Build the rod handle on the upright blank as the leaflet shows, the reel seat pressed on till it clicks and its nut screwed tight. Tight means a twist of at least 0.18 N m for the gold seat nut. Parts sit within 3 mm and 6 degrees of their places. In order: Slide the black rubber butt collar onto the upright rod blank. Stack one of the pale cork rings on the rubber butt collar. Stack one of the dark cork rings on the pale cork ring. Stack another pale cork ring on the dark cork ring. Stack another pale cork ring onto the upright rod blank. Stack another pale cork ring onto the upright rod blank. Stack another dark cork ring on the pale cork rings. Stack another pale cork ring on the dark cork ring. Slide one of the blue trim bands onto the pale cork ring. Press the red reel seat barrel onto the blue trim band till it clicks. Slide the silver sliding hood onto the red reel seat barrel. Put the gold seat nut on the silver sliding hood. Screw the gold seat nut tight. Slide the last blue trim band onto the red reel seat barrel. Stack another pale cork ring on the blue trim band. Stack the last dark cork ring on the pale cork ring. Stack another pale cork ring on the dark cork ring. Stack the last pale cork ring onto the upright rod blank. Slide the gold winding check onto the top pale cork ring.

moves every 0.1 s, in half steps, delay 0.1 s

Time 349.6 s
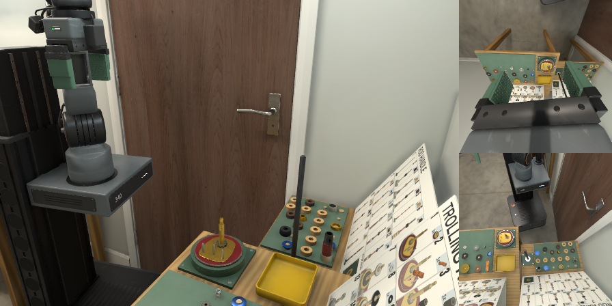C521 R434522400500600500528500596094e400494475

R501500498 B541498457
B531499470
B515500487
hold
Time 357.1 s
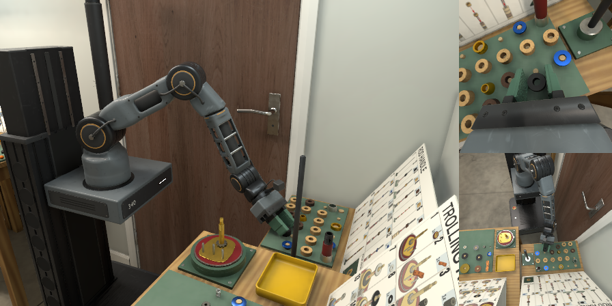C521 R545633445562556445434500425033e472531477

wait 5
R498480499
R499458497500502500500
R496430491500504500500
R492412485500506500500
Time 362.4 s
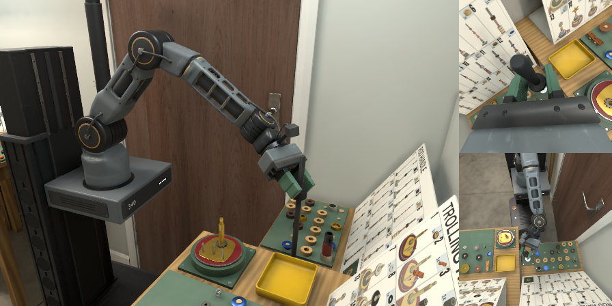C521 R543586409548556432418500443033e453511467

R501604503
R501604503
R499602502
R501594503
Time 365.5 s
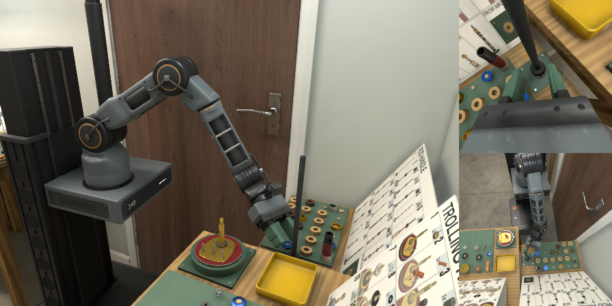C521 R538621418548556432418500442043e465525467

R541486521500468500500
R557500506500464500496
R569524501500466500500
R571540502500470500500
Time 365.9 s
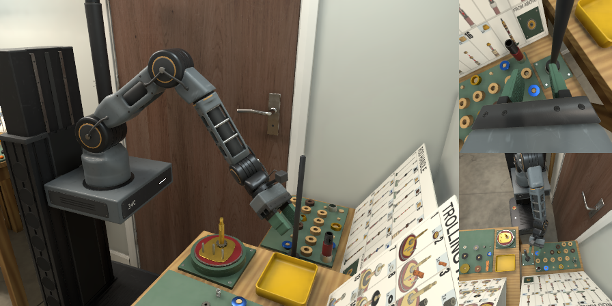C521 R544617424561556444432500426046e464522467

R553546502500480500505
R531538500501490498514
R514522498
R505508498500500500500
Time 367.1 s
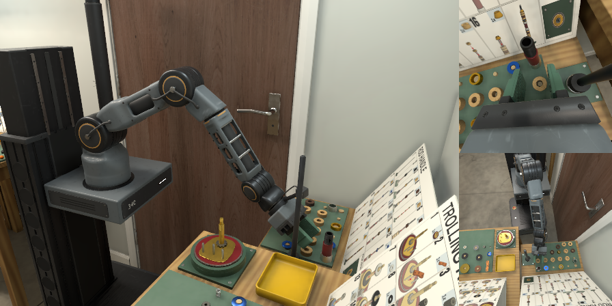C521 R556626424569556454444500417041e470533464

R501532498
R500526500
R499518502
hold
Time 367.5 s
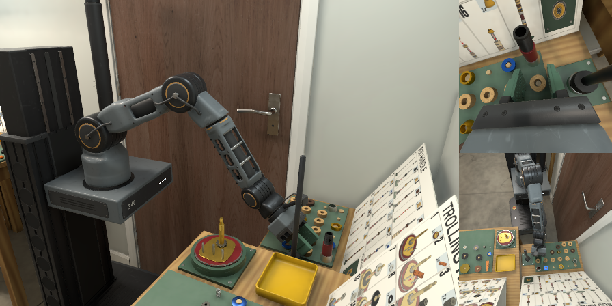C521 R556632423569556454444500417041e472537463

hold
R500500500500500500460
hold
hold
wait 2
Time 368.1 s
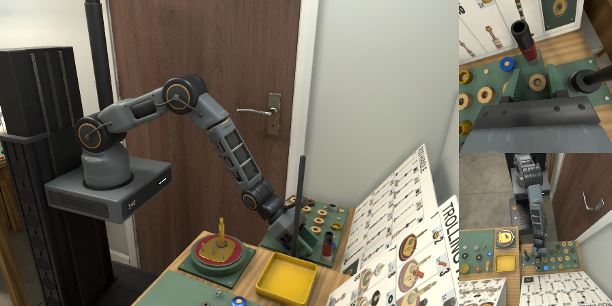C521 R556633423569556454444500417039e472538463

R500502500
hold
hold
R499484502
R500462504
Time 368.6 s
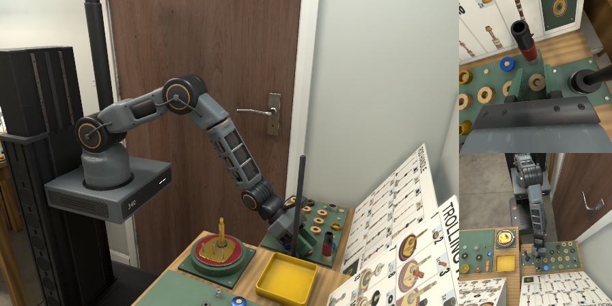C521 R556633423569556454444500417030e472538463

R503432508500502500500
R504412511500504500500
R501398507500506500500
R494394504500510500500
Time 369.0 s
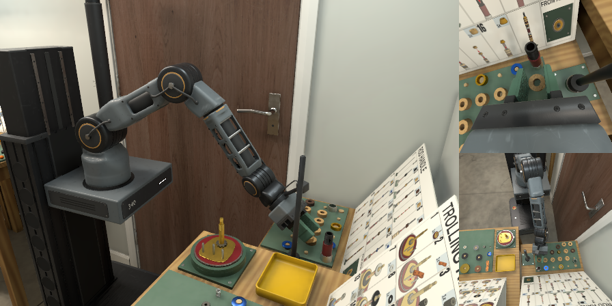C521 R556620425568556453443500418030e468529465

R487396500499514502500
R482396500499516502500
R480396499500518500500
R481396497500518500500
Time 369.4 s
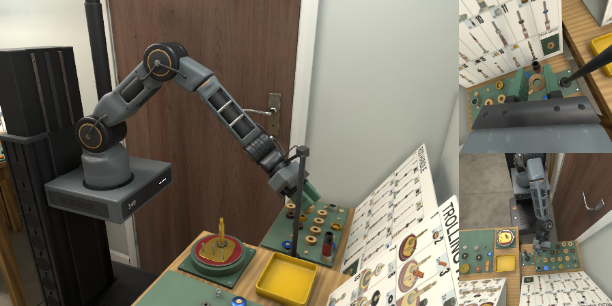C521 R554598426564556447436500423030e459516470

R482396496500518500500
R482394496500518500500
R479396492500518500500
R476398486502518501500
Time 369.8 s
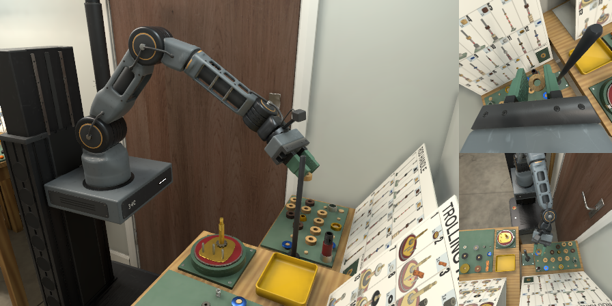C521 R550575425557556439427500432030e449507473

R466412474502516501500
R457430465499514502500
R460460464499510502500
R470486470
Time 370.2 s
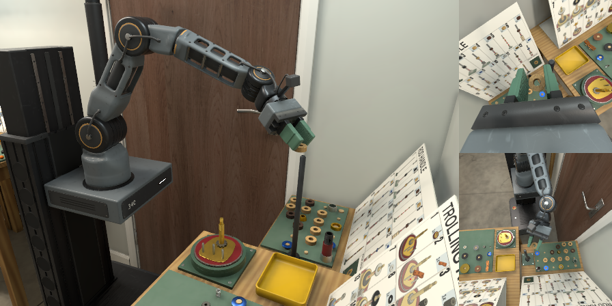C521 R543557420549556433419500441030e441502475

R485498481
R495500493
hold
hold
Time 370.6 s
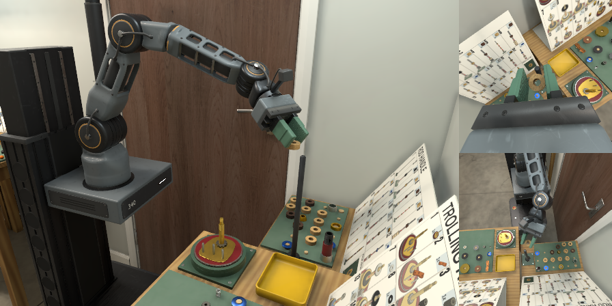C521 R539555416547556432418500443030e438501474

R510502485
R519504471
R524506465
R520504470
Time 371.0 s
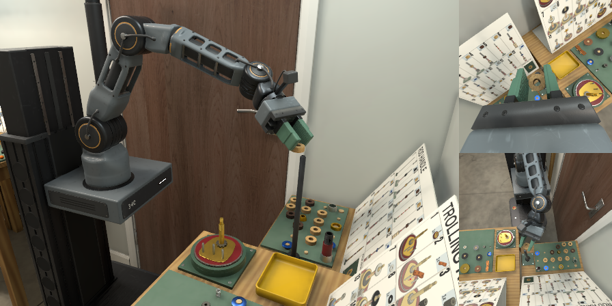C521 R541555412547557432418500443030e440502473

R511502483
hold
R502498501
hold
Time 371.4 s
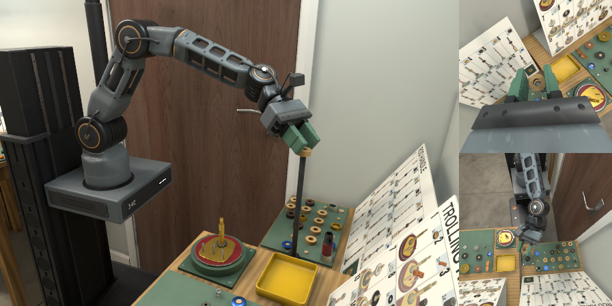C521 R543556409547556432418500443030e443504471

R500502500
R500508500
R500518500
R500536500
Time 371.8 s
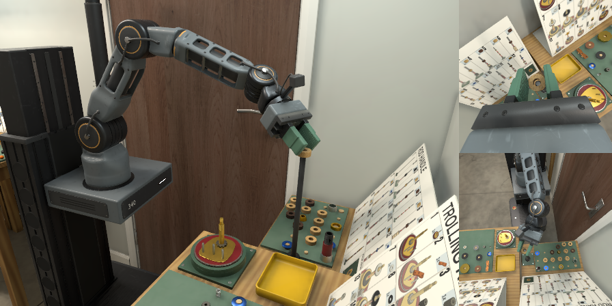C521 R544557409547556432418500443030e444504471

R500554500
R500580500
R500598500
R502612501
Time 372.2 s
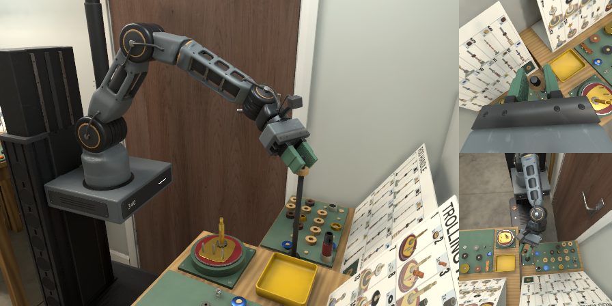C521 R543570409547556432418500443030e446506469

R501614503
R499612502
R498608499
R498608499
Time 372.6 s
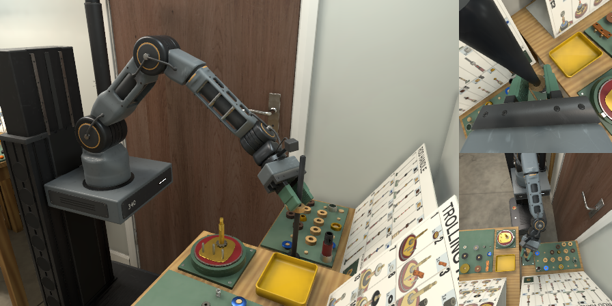C521 R543594409547556432418500443030e455514466

R500608500501500498500
R502600501
R502586501
R502562501
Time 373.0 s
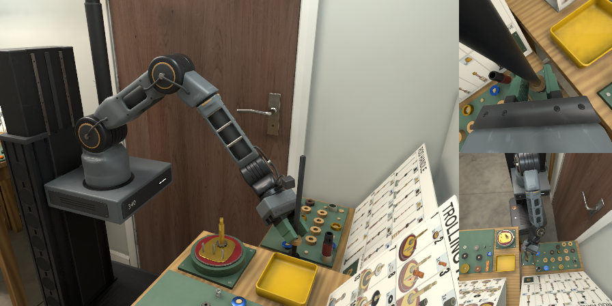C521 R543616409547556432418500443030e464525463

R502540501500500500515
R500520500500500500510
hold
hold
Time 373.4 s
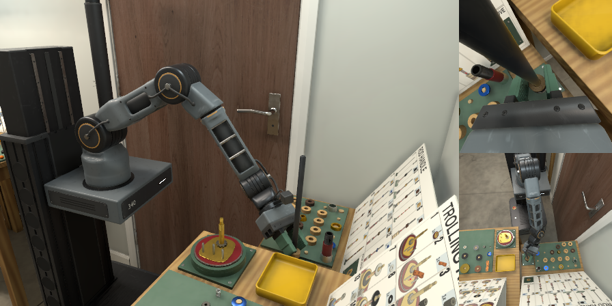C521 R543624409548556432418500443031e468531462

hold
hold
hold
hold
R489498513
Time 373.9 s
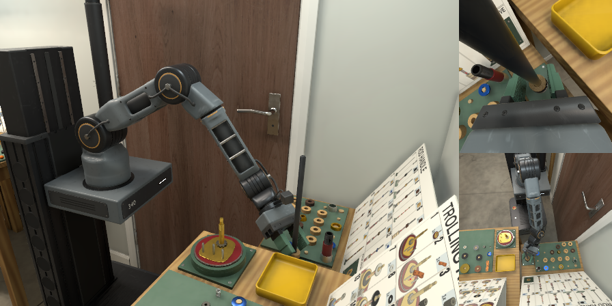C521 R544624409548556432418500443040e468531462

R480496530
R477494555500496500504
R485498575500492500500
R510502588500486500500
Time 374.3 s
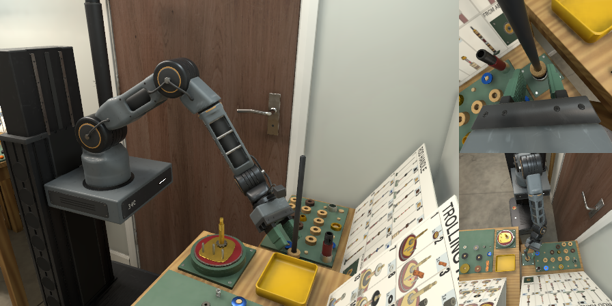C521 R540623417549556433419501441040e467528465

R538508595500480500500
R551512595500478500497
R553512591500478500500
R547510584500478500500
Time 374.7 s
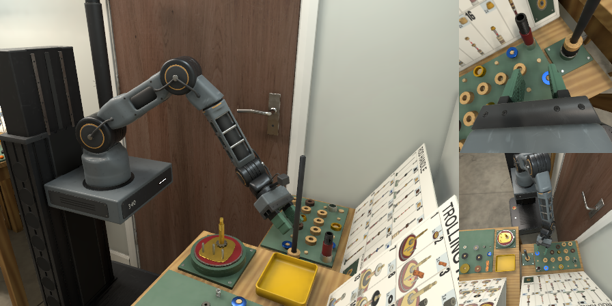C521 R547625437558556441428500430044e469527473

R542506577500478500507
R530506560500484500500
R522504540500490500500
R513502520500494500500
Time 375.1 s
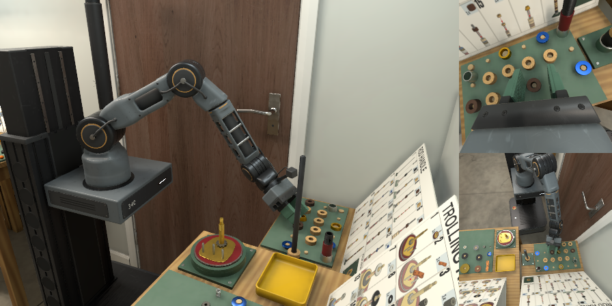C521 R555626452565556448438500422041e472530480

hold
hold
hold
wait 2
R499512497
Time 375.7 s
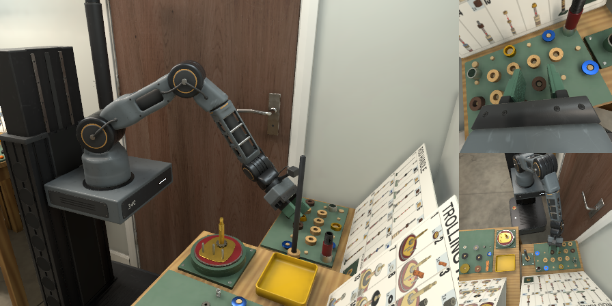C521 R556626453566556450439500421041e472531481

R499526497
R499532497
R501528498
R500518500
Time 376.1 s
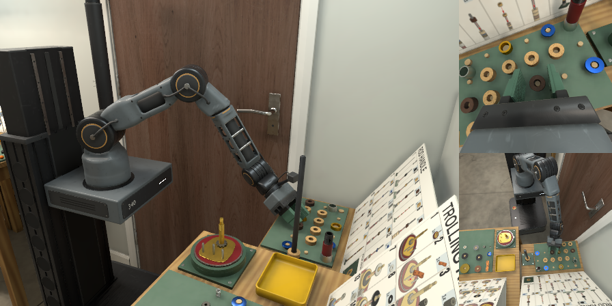C521 R556631453566556450439500421041e474534481

hold
hold
R500500500500500500460
hold
hold
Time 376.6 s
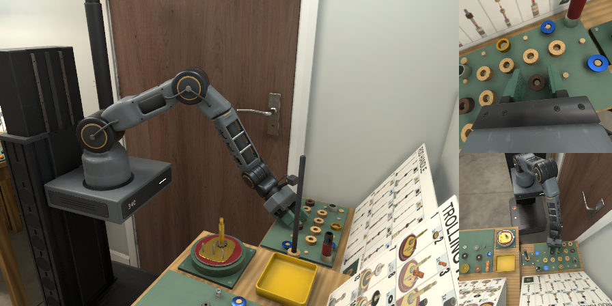C521 R556633453566556450439500421041e475536481

hold
hold
hold
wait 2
R498484499
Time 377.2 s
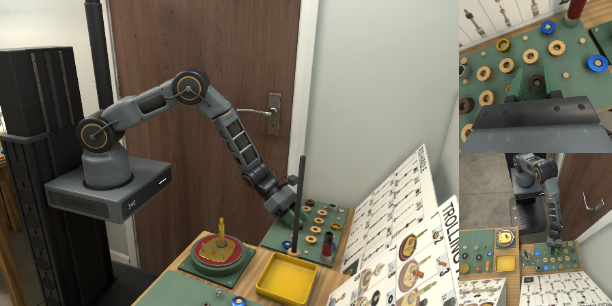C521 R556633453566556450439500421030e475536481

R496462496
R494436486500504500500
R490420475500506500500
R487408467500508500500
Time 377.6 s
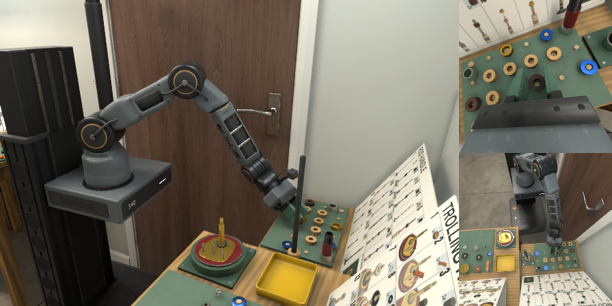C521 R555626452565556449438500421030e471530480

R483406462500512500500
R483404458500512500500
R483404458500512500500
R483402458500512500500
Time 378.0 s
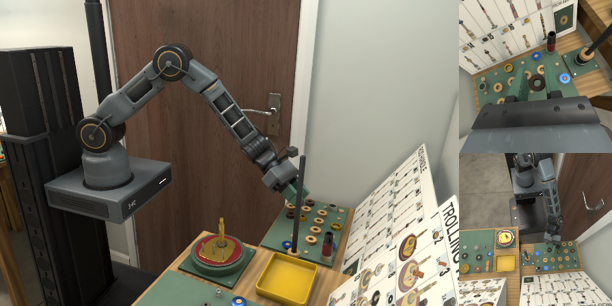C521 R552606444562556444433500426030e462518478

R483402458500512500500
R483404458500512500500
R485404459500512500500
R484404461499512502500
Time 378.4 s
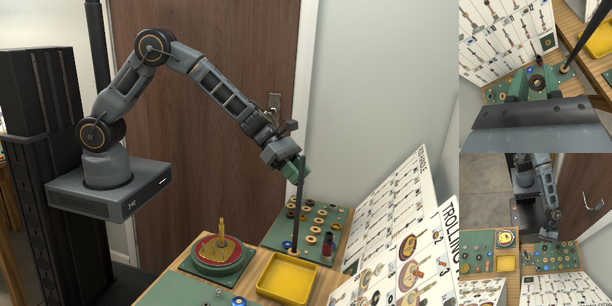C521 R548585435557556440427501432030e452509477

R483404458499512502500
R483408454500512500500
R485414445500512500500
R489434432500508500500
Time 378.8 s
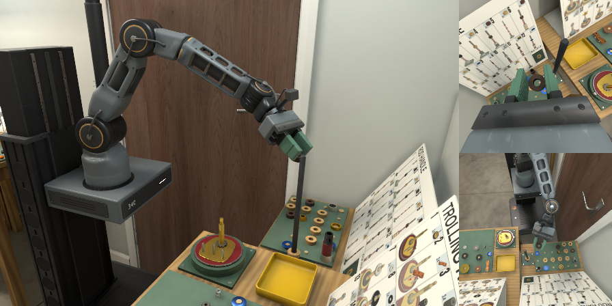C521 R545565426551556435421500438030e443503476

R494456423500506500500
R499484435
R500500455498502499500
R500506478
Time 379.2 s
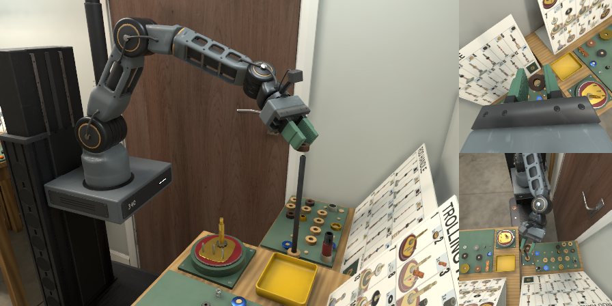C521 R543555412548556433419500442030e442503472

hold
hold
hold
hold
R499508502
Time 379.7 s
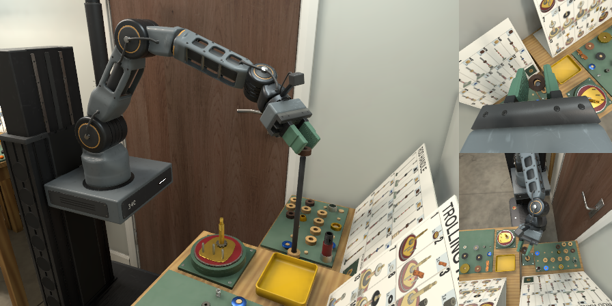C521 R543555409548556432418500442030e443504471

R499518502
R499534502
R500550500
R502572501
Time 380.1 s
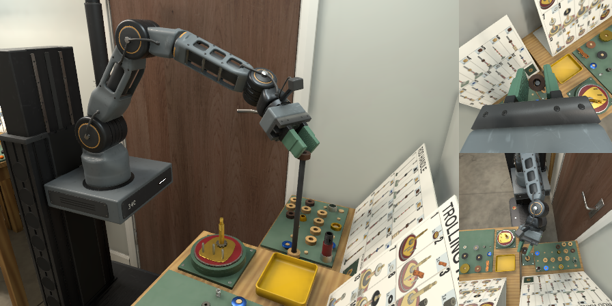C521 R543559409548556432418500442030e444504470

R501590503
R499600502
R497604501
R497606501
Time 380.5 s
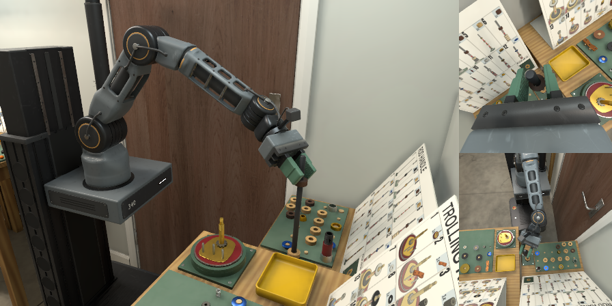C521 R543577409548555432418500443030e449509468

R500608500
R500606500
R500606500
R498596499
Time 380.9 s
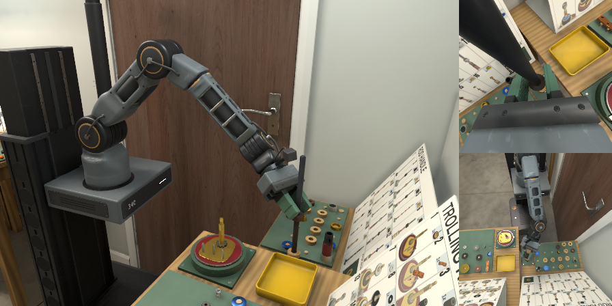C521 R543600409548556432418500442030e458517465

R498586499
R500562500
R501542498500500500514
R502520501500500500510
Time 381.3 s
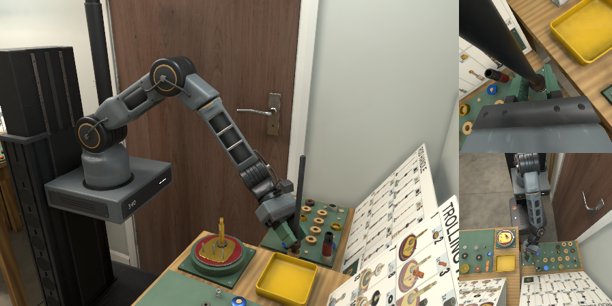C521 R543618409548556432418500442030e466527462

hold
R500500500
hold
hold
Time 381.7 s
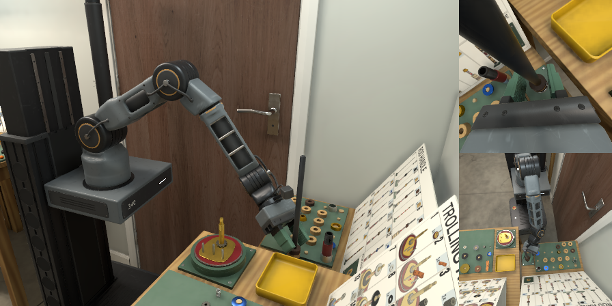C521 R543620409548556432418500442040e467529462

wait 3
R491498513
R483496530500500500504
R488498552500496500500
R503504566500490500500
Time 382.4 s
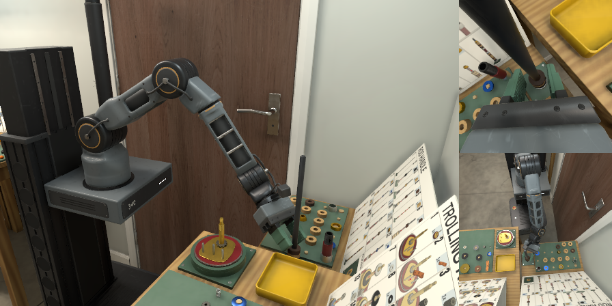C521 R542620412548556432418500442040e466527464

R537514570500482500500
R568520565500478500497
R581524556500476500500
R575524551500478500500
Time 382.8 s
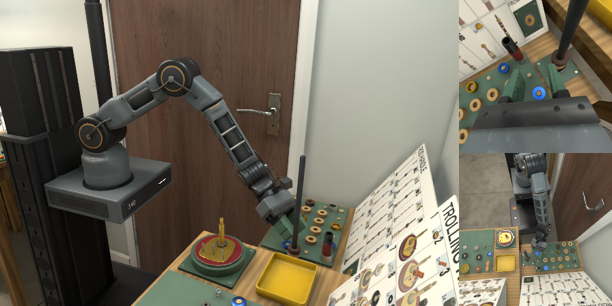C521 R548622426555556438425500433044e469529469

R557518538500482500500
R539510524502488501500
R521502512
R506500505500498500500
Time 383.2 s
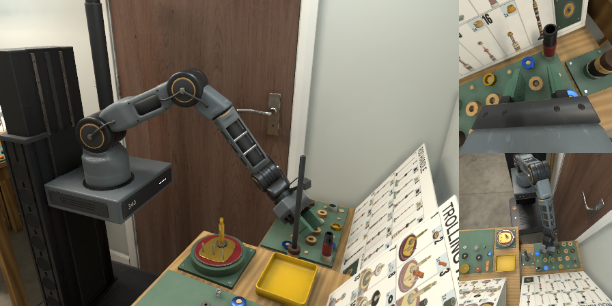C521 R561626434562556446434500425041e473536472

hold
hold
R499514497
R499528497
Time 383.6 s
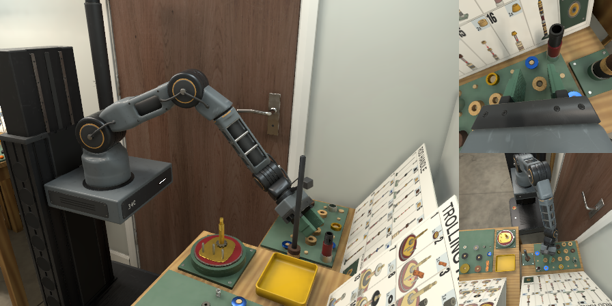C521 R562626435563556446435500424041e474536472

R497534496
R499528497
R499516497
hold
